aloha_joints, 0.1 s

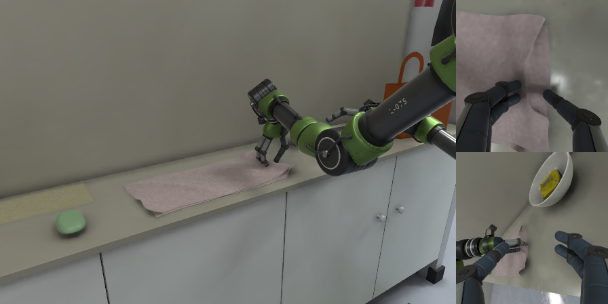R joints 8 3 106 91 -61 77, 638 -113 112, 74 52 -42, 0 -63 -78, 70, tips 0 -44 145, 12 43 147, -12 43 147. L joints -6 39 68 36 -93 99, 715 97 19, 14 5 -99, 0 -100 -5, 33, tips 0 25 146, 12 -24 147, -12 -24 147. Torso joints 556. Camera -109 766 436, 80 -49 -35, -53 -85 -1
[-0.108, 0.678, 1.180, 0.626, -1.627, 1.734, 0.26, 0.000, 0.025, 0.146, 0.012, -0.024, 0.147, -0.012, -0.024, 0.147, 0.133, 0.047, 1.844, 1.596, -1.058, 1.343, 0.55, 0.000, -0.044, 0.145, 0.012, 0.043, 0.147, -0.012, 0.043, 0.147, 0.556]

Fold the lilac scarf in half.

[-0.109, 0.678, 1.184, 0.626, -1.630, 1.737, 0.18, 0.000, 0.021, 0.146, 0.012, -0.020, 0.147, -0.012, -0.020, 0.147, 0.133, 0.048, 1.844, 1.596, -1.058, 1.343, 0.55, 0.000, -0.044, 0.145, 0.012, 0.043, 0.147, -0.012, 0.043, 0.147, 0.556]
